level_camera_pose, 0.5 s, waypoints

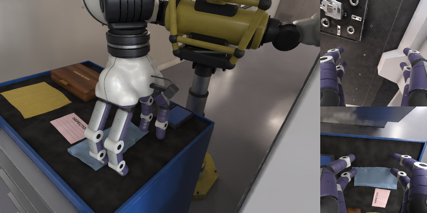R -27 382 413, 9 100 -3, -55 2 -83, 128, tips 29 -77 235, 29 77 235, -29 77 235, -29 -77 234. L 902 283 401, 0 100 0, -91 0 41, 202, tips 29 117 235, 29 -117 234, -29 -117 234, -29 117 234. Camera 417, 6 54 84, 99 -10 0
R493596353509600497445502417128t500500500i500500500m500500500r500500500 L725571350500600500409500541202t500500500i500500500m500500500r500500500

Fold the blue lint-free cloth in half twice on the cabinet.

R494598353509600497444502417129
